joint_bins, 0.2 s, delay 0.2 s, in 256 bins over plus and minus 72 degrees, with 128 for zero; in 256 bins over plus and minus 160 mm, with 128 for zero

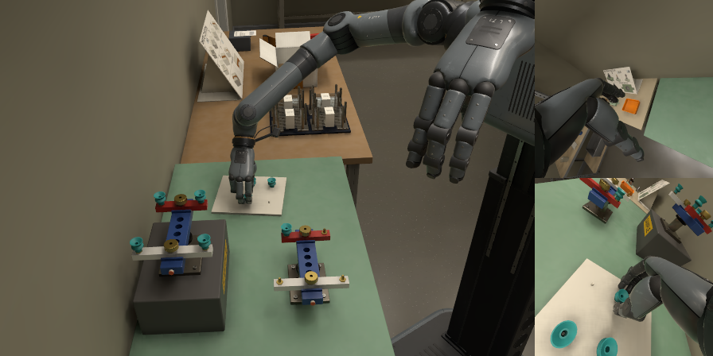R joints 16 75 -41 77 122 -43 -73, 483 -473 34, 0 1 -100, 67 74 1, 27, tips 17 24 124, 25 67 125, 6 69 124, -13 40 67. L joints 112 79 -77 90 -93 90 -129, 573 217 589, 0 1 -100, -95 -31 0, 96, tips 17 13 122, 29 -106 123, 6 -107 125, -18 -107 121. Torso joints 814. Base. Camera 982 519 875, -40 -71 -58, -85 52 -4

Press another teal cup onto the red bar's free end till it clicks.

128 128 128 128 128 128 128 40 128 130 128 128 126 128 128 126 128 128 128 128 128 128 128 128 128 128 128 255 128 128 128 128 128 128 128 128 128 128 128 128 128 128 128 128
